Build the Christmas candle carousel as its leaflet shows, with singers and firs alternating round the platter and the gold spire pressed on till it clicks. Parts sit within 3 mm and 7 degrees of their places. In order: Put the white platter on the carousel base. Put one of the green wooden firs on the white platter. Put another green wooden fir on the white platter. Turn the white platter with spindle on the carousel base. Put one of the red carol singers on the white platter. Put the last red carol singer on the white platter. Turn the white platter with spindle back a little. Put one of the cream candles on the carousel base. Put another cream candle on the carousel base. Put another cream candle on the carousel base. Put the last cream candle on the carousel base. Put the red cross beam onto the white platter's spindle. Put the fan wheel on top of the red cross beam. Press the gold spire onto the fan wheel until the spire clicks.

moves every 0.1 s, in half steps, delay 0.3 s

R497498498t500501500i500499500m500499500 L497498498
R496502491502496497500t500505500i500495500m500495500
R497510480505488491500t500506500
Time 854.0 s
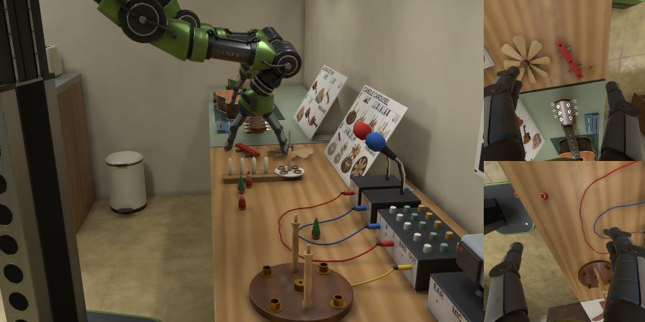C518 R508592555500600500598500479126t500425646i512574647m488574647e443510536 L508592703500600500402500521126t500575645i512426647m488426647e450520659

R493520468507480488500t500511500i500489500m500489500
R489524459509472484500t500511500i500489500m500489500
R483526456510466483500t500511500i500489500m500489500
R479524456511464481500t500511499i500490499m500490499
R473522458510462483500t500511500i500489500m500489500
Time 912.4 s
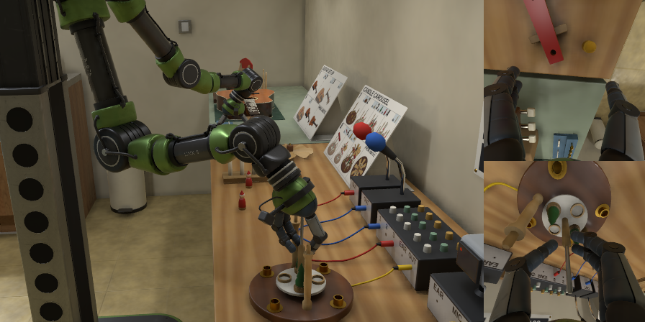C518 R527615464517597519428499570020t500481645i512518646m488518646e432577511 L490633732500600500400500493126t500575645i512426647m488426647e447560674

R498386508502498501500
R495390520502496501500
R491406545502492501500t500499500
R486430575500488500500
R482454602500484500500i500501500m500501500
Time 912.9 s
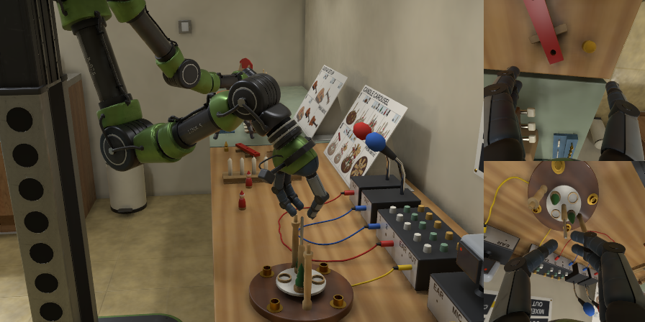C518 R527594465517597519428499569020t500481645i512518646m488518646e437576508 L490633732500600500400500493126t500575645i512426647m488426647e447560674

R478476621500482500500
R477490631502480501500t500499500
R475496635502478501500
R476498636503478499500
R476498636503478499500
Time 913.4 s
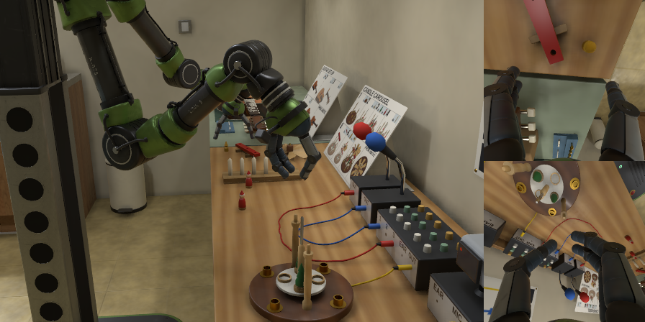C518 R524583483516597520422500562021t500480645i512518646m488519646e437576512 L490633732500600500400500493126t500575645i512426647m488426647e447560674

R476500636503478499500i500501500m500501500
R476500636502478501500
R476500636502478501500t500499500i500502500
R476500636500478500500m500501500
R476500636501478498500
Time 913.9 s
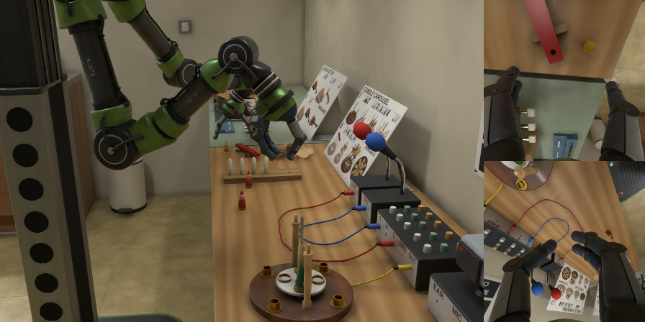C518 R520582511512597522413500549023t500480645i512519646m488519646e429578520 L490633732500600500400500493126t500575645i512426647m488426647e447560674

R477500639503478499500
R477500639503480499500t500499500m500501500
R477500639502480501500
R476500638502478501500i500501500m500501500
R476500638502478501500
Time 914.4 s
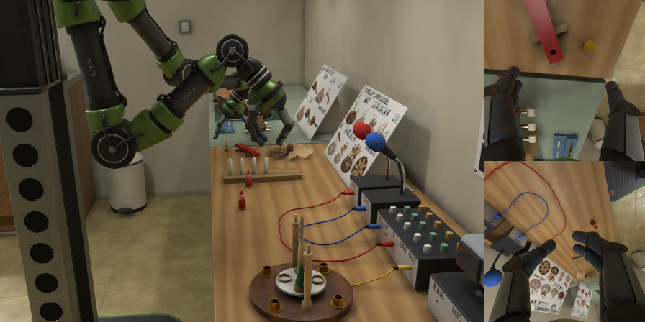C518 R515582540509597524406500535025t500479645i512521646m488520647e424579525 L490633733500600500400500493126t500575645i512426647m488426647e447560674

R474500637503478499500t500499500m500501500
R476500638503478499500
R476500638503478499500i500501500
R476498636502478501500
R476498636502478501500t500499500m500501500
